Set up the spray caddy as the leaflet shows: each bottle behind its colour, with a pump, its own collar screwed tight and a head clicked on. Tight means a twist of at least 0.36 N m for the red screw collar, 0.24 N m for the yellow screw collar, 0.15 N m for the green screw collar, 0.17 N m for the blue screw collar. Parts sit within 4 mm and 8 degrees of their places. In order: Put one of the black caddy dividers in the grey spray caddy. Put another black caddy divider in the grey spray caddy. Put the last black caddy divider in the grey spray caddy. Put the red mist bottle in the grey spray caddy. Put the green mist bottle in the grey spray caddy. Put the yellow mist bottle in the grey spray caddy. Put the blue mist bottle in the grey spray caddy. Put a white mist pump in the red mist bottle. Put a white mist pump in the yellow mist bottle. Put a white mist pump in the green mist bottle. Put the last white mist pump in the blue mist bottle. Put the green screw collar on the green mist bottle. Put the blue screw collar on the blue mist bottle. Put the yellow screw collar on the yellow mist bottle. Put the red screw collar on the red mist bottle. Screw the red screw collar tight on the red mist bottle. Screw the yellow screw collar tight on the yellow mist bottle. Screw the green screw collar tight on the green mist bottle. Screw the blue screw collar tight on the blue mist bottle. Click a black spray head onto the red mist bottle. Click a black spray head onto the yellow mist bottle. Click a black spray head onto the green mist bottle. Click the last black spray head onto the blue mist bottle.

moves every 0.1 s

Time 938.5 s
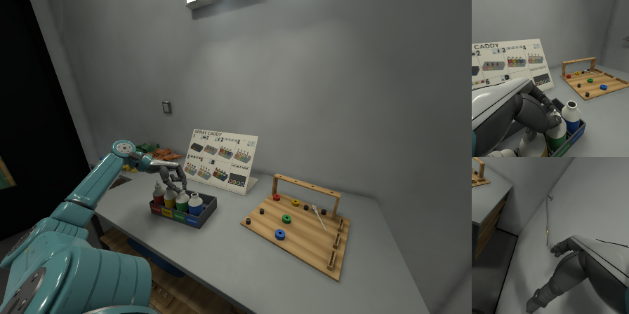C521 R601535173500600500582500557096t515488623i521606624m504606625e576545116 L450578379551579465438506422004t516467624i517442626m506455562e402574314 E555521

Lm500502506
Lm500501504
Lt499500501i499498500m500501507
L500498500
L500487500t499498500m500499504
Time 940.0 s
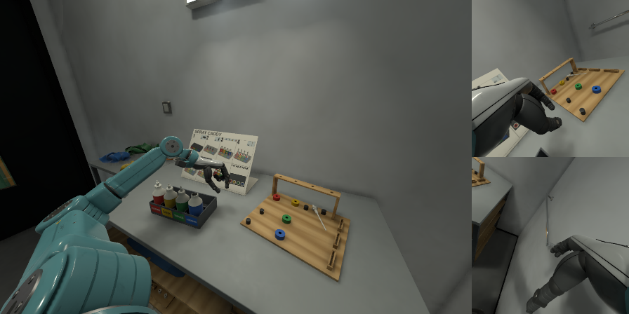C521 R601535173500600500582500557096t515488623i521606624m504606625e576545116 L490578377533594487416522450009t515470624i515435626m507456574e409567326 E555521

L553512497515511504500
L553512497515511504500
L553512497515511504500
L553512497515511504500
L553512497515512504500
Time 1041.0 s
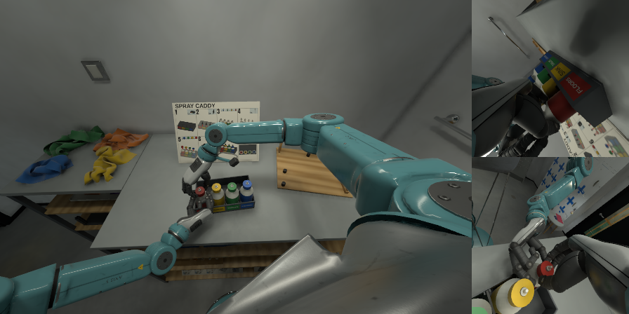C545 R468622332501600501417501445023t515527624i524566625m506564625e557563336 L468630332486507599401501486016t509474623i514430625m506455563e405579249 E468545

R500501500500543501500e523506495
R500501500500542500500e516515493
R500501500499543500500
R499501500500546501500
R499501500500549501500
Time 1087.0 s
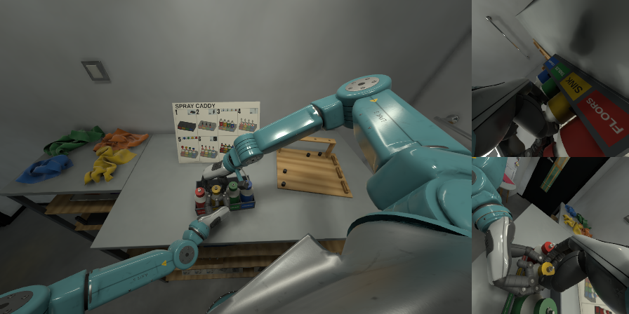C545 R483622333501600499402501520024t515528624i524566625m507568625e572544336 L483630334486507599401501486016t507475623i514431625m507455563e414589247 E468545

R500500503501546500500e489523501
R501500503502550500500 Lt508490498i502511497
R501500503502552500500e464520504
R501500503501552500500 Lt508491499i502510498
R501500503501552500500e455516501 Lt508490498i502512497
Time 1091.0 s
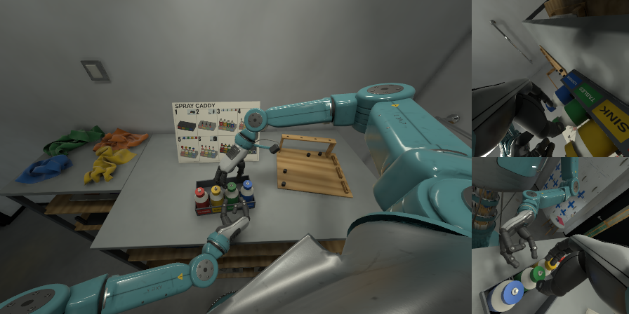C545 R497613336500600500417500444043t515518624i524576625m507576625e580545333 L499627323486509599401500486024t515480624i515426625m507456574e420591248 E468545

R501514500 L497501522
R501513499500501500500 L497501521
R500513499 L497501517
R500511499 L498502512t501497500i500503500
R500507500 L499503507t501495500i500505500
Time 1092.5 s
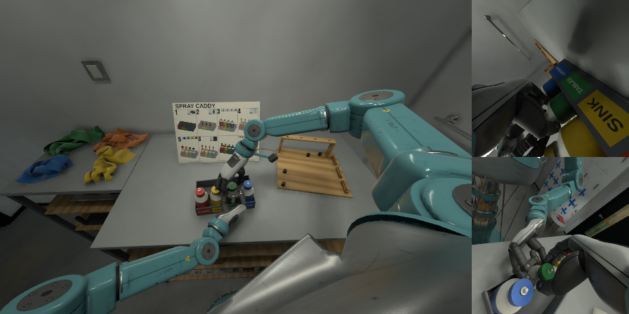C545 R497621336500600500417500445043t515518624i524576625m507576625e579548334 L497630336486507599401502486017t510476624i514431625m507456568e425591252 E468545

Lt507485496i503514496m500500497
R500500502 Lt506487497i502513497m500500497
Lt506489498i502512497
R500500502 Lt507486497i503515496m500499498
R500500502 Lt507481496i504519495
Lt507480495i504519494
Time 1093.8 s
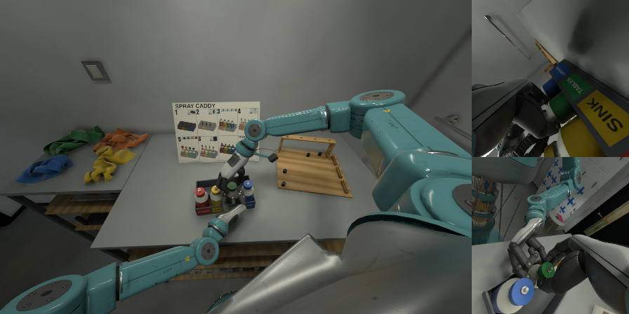C545 R497621336501600500415500447034t515522624i524572625m506571625e579548334 L497630336486507599401502486018t510476624i514431625m507455563e425591252 E468545

R500500501500503500500t500503500i500496500m500495500
R500500502500504500500t500503500i500496500m500495500 Lt507481495i503519494
R500501502500512500500t500504500i500496500m500499500
R501501502500525500500t500504500i500496500
R501501502500533500500t500499500i500496500
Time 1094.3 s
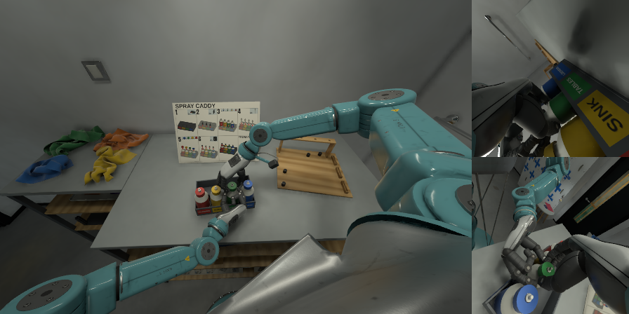C545 R497621336501600500406501466027t515526624i524567625m507568626e583547332 L497630336486507599401502486018t510476623i514431625m507455563e425591252 E468545

R500501501500534500500t500503499i499498499m500495498
R500501501500533500500t501510497i499495498m500492497 Lt507480495i504520494
R501501501500532500500t502518495i499493498m499489496
R501501501500533500500t502518495i499492498
R501501501500537500500
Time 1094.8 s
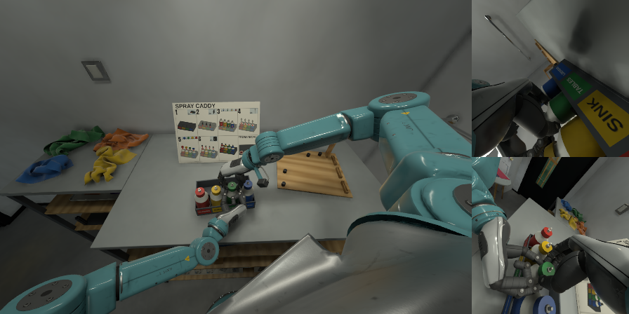C545 R497621336501600500404501526024t516528624i524566625m506567625e588547329 L497630336487507599401502486017t510476623i514431625m507455563e425591252 E468545

R500501502500540500500t501516496
R500501502501544500500
R500501502501549500500
R500501502500551500500e462520512
R501501502500551500500
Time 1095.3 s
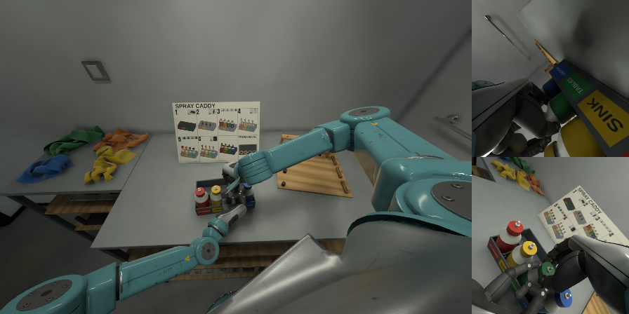C545 R497621336500600499464501593024t516528624i524566625m506567625e578557333 L497630336486507599401502486017t509475623i514431625m507455563e425591252 E468545

R501501502501552499500e452519510
R501501501501551499500
R501501501501534499500
R501501501500514499500
hold
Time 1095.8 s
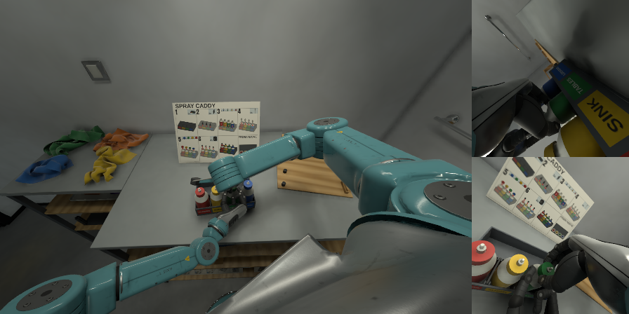C545 R497621336500600500523500597024t516527624i524566625m506567625e559565335 L497630336487507599401502486017t509475623i514431625m507455563e425591252 E468545

hold
R501500501500500500500t500510498i499495499m500494499
R501500501500501500500t500502500i500499500m500499500
R501500501t500499500i500501500m500501500
R501499501500498500500t500499500i500501500
R502498501500490500500t500498500i500502500m500502500
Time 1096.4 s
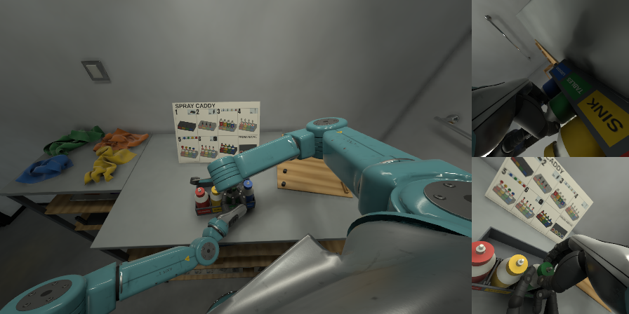C545 R497621336500600500523500597028t516526624i524568625m506569626e560565335 L497630336487507599401502486017t509475623i514431625m507455563e425591251 E468545

R503498502500481500500t500498500i500502500m500502500
R502499502499467500500t499492500i500508500m500507500e531482499
R500500502499454500500t499492500
R500501501499447500500
R501501500499446500500t499498500
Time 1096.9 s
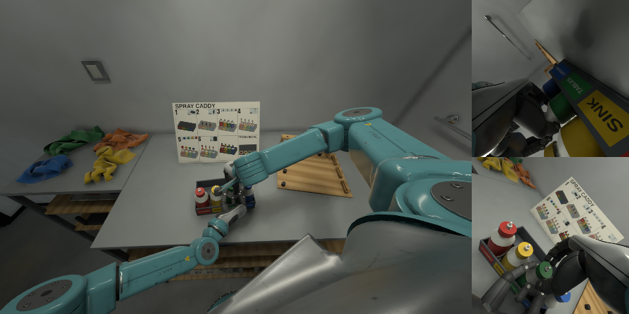C545 R497621337502600500458501591043t516517625i524576625m506575626e577557333 L497630336487507599401502486017t509475623i514431625m507455563e425591252 E468545

R500500501499446501500e538478487
R500500501499448501500e525477491
R500500502499455501500t499501500
R500500502499463502500e503482500
R499500502499467502500
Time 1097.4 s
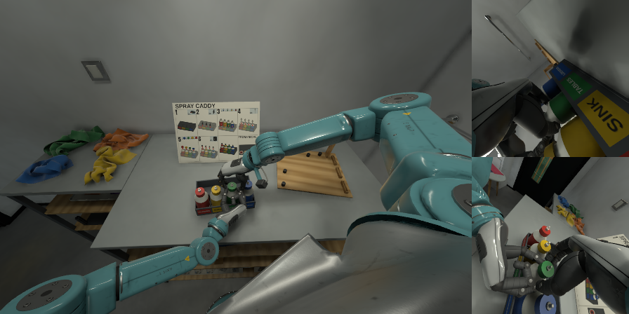C545 R498621336502600500403502526043t515518625i524576625m506576626e588546329 L497630336486507599401502486017t509475623i514431625m507455563e425591252 E468545

R499500503500468501500
R500500503500468500500
R500500502499468500500e492507504
R499500501499465500500
R500501500499458500500
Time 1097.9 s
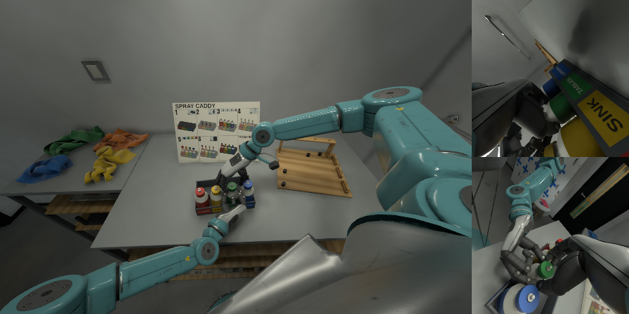C545 R498621337501600500406501466043t515518625i524576625m506576626e583546332 L497630336486507599401502486017t509475623i514431625m507455563e425591252 E468545

R499501500500451500500
R499501500499448500500
R500501501499446500500e455505512
R500501501500446500500
R500501501500446500500
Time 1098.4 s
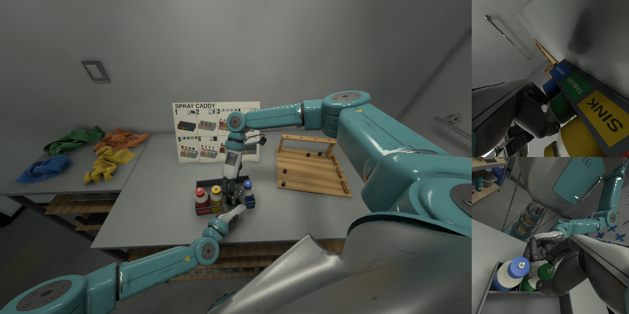C545 R497620336500600500474500403043t515518625i524576625m506576626e562550338 L497630336486507599401502486017t509475623i514431625m507455563e425591251 E468545

R500501502500446499500e452498504
R500501502501449499500
R500503502501461499500
R501505502501476499500t500504500i500496500m501496500
Rt500505500i500495500m501494500
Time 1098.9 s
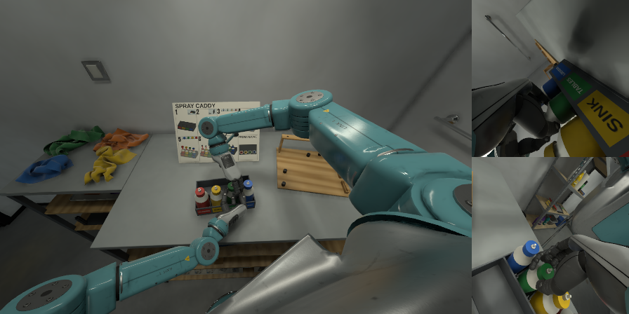C545 R497621336500600500550499413041t515519625i524575625m506575626e545551339 L497630336486507599401502486017t509475623i514431625m507455563e425591252 E468545

Rt500505500i500495500
R500501501500502500500t500505500i500495500m500494500
R500501501500503500500t500505500i500495500m500494500
R500501501500504500500t500502500i500495500m500494500
R500501501500510500500t500499500i500495500m500494500
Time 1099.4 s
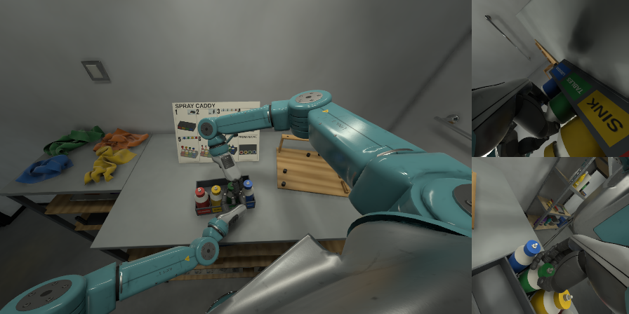C545 R497621336501600500548500412028t515524625i524567625m507566626e545551339 L497630336486507599401502486017t509475623i514431625m507455563e425591251 E468545

R500501501500527500500i500495500m500499499
R500501502500543500500i500495500e531500500
R501501502500550500500i499494500
R500501502500551500500t501507499i499498499m499495499
R500501503500552501500t501514497i499495498m499491498e546496494
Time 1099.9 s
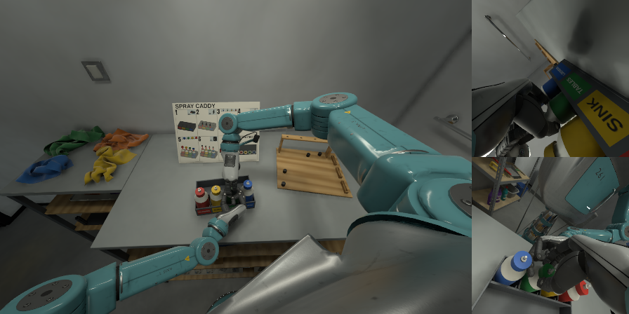C545 R497622336501600500477500403027t515523625i524562626m507567626e561552338 L497630336486507599401502486017t509475623i514431625m507455563e425591252 E468545

R500501503501552501500t502520495i498492497m499488496
R500501503501552500500t501519495i498491497m499487495
R501501503500551500500t501517495i498490497
R501501504500545501500e529490489
R501501504501539501500t500516495
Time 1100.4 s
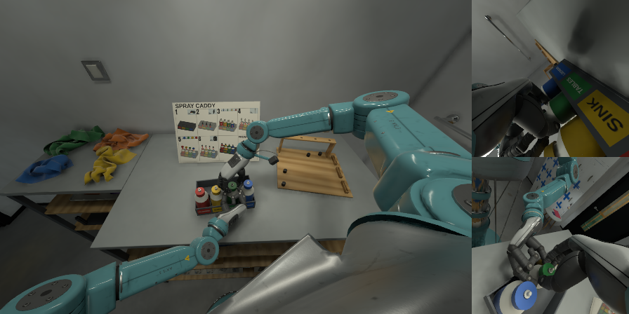C545 R497622336501600500408501460023t516527624i524563625m506567626e582547333 L497630336487507599401502487017t509475623i514430625m507455563e425591252 E468545

R502501503501536500500 Lt507482496i503519495
R502501503500534500500
R502501503500532500500
R502501503501533500500 Lt507485496i503518495
R502501503501536499500 Lt507486497i503516496
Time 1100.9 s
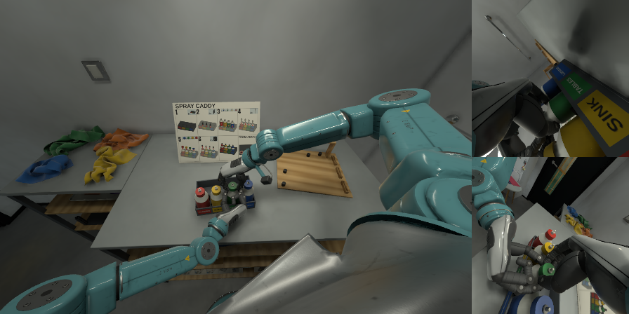C545 R497622336501600500402501521023t516527624i524563625m506567626e588547329 L497630336487507599401502487017t509474623i514430625m507455563e425591252 E468545

R502501503500539499500t498516496 Lt507488497i503515496
R502502503501542500500 Lt507489498i503514497
R503501503501547500500
R503501503501551499500 Lt507488497i503515496
R502502503501552499500e458521512
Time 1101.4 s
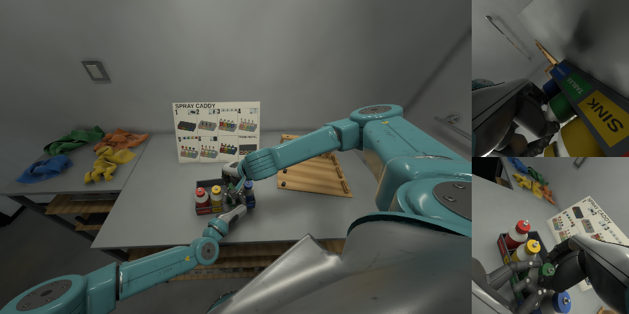C545 R497622336500600499440501580023t516526624i524563625m506567626e580556332 L498630336487507599401502487017t509474623i514429625m507455563e425591252 E468545

R503502502501552499500
R503501501501552499500t497517495i499491497 Lt507486497i503517496
R503501501500543498500e461518503 Lt508482496i504522494
R503501501500523498500 Lt508480495i504523493
R503501500
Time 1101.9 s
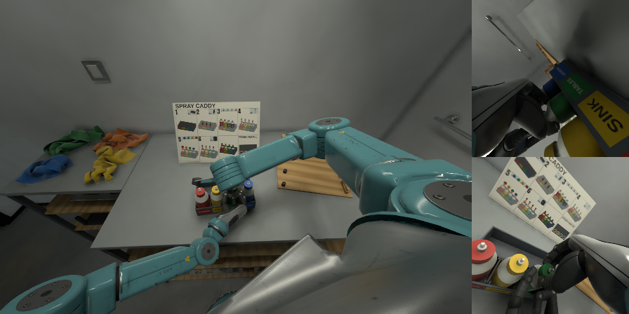C545 R497622337500600500522500597023t515526624i524562625m506566626e561566335 L498630335487507599401502487016t509474623i514429625m507455563e426591251 E468545

Lt508482495i504522493
Lt508483496i504521494
Rt498514496i498494498m500490496 Lt508484496i504520494
R502501501500501499500t499505499i499498499m500496499
R503501501500502499500t500499500i500501500m500501500
